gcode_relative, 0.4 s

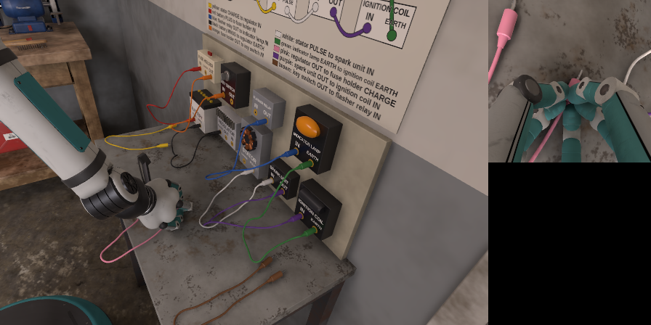R 495 -239 18, 63 25 -74, 14 -97 -21, 9, tips 0 -13 146, 9 -3 144, 8 10 145, -5 11 145, -10 -5 144. Base. Camera 216 -711 553, 59 55 -59, 71 -71 5

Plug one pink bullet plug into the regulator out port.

G91 G1 X1.8 Y0.9 Z7.1 A0.0 B0.0 C0.0 S0.0
M100 (thumb) 0.0 3.7 -2.4
M100 (index) -5.1 1.1 -2.7
M100 (middle) -2.5 -3.3 -2.3
M100 (ring) 2.6 -4.3 -3.0
M100 (little) 4.1 1.1 -2.5
